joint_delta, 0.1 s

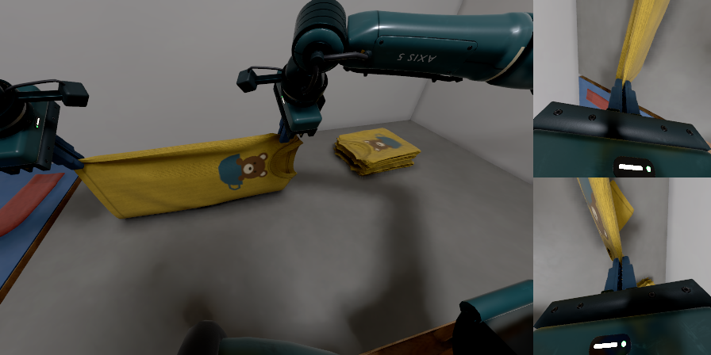R joints 119 43 -100 112 -93 81 -22, 496 -157 981, 49 1 -87, 87 1 49, 4. L joints 116 56 -96 113 85 -82 147, 499 233 979, 49 0 -87, -87 1 -49, 3. Torso joints 254. Base. Head -14 39. Camera 112 -21 1194, 75 -19 -63, -25 -97 0

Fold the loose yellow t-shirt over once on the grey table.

R487511496539514510529497 L486520497540513489519497 B500500500 E500501
